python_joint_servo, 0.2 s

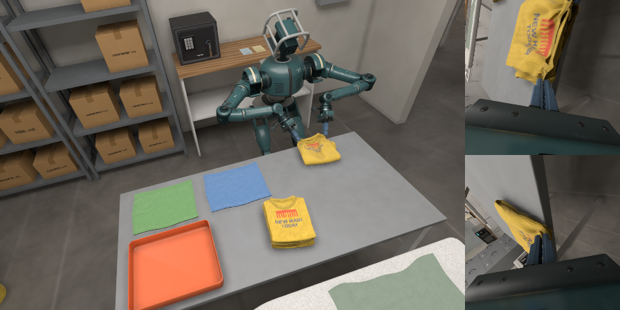R joints 81 49 -94 135 -149 64 0, 441 -79 834, 67 35 -65, -69 -1 -72, 4. L joints 78 47 -91 132 -147 67 -2, 458 81 838, 69 -31 -65, -69 -1 -72, 2. Torso joints 255. Base. Camera 1484 -670 1818, -72 14 -68, 27 96 -9
right.servo_j([1.405, 0.856, -1.645, 2.358, -2.593, 1.124, -0.007])
right.gripper.move(0.004)
left.servo_j([1.370, 0.828, -1.580, 2.310, -2.574, 1.172, -0.031])
left.gripper.move(0.002)
torso.move(0.255)
base.move(0.000, 0.000, 0.000)

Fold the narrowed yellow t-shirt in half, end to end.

right.servo_j([1.428, 0.856, -1.629, 2.361, -2.556, 1.133, -0.018])
right.gripper.move(0.000)
left.servo_j([1.391, 0.823, -1.565, 2.297, -2.536, 1.173, -0.047])
left.gripper.move(0.000)
